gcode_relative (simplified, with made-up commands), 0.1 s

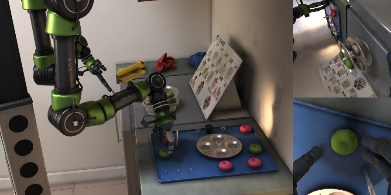R 358 -245 901, 0 0 -100, 4 100 0, 55, tips 0 -37 146, 12 36 146, -12 36 147. L 345 298 986, 18 -92 -35, 30 39 -87, 126, tips 0 75 145, 12 -74 147, -12 -74 147. Base. Camera -230 -1378 1704, 38 82 -42, 89 -45 -7

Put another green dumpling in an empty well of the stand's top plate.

T1 G91 G1 X0.1 Y-0.3 Z-4.1 A0.0 B0.0 C0.0 S55.9
